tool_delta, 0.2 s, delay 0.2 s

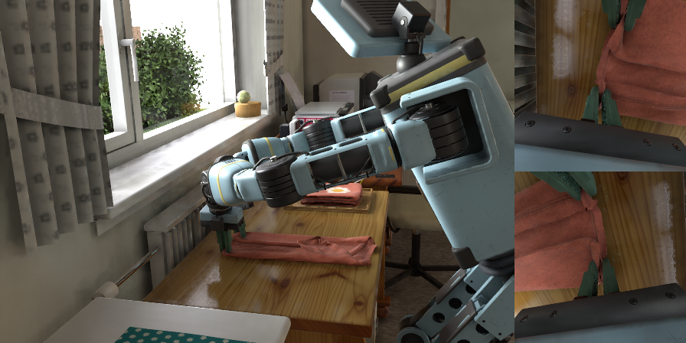R -78 570 1470, 16 96 -21, -92 23 32, 10. L -116 569 1368, 4 99 15, 94 2 -33, 7. Base. Camera 586, -1 25 97, 100 5 0

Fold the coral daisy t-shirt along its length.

R500497502503500500496 L499501504499500500498 B500500500
